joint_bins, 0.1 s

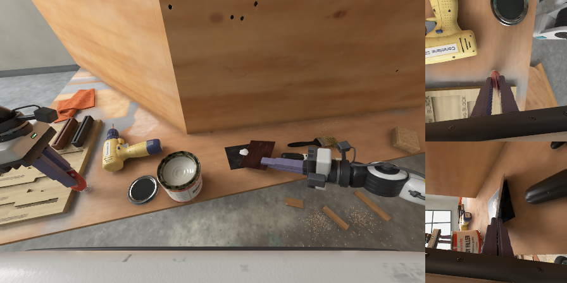R joints 58 88 -93 126 -23 16 -9, 386 -178 949, 42 79 -44, -21 -39 -90, 0. L joints 112 87 -112 115 100 -97 -40, 314 407 978, -18 -8 -98, -91 -37 20, 15. Torso joints 402. Base. Head 0 52. Camera 145 0 1365, 62 0 -78, 0 -100 0

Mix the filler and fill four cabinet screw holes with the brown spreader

129 124 128 129 120 124 138 0 125 124 130 131 124 126 99 22 128 128 128 128 128 128
